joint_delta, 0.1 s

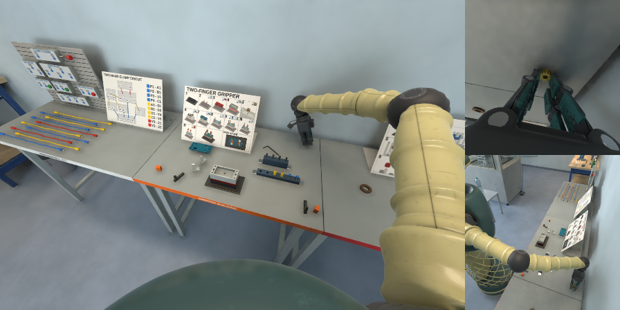R joints 100 39 48 65 97 81 -37, 864 -517 28, -21 -37 -90, 87 -50 0, 19. Torso joints 704. Base. Head -6 45. Camera 131 -10 705, 70 -7 -71, -11 -99 0

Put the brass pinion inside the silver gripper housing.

R505502500504500503500490 B500500500
